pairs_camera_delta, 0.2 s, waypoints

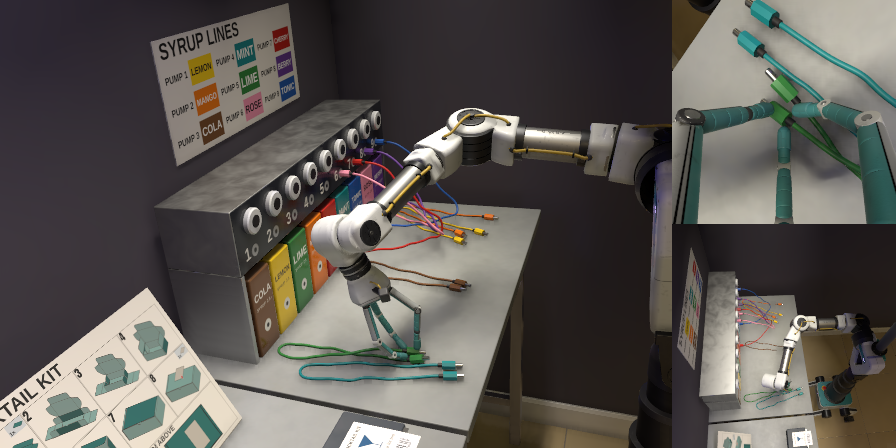R 146 256 1321, 50 80 32, -86 43 28, 22, tips 0 -19 199, 14 8 199, -14 9 199. Base. Camera 1681, -10 -91 -41

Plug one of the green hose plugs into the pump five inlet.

position x=+4 y=+7 z=+3 rotation rx=-0.2 ry=+1.5 rz=-3.4 grip=-6 thumb thumb_x=+0 thumb_y=-1 thumb_z=+0 index index_x=-4 index_y=-3 index_z=+0 middle middle_x=+4 middle_y=-2 middle_z=+0 | base forward=+0 left=+1 turn_left=+0.0
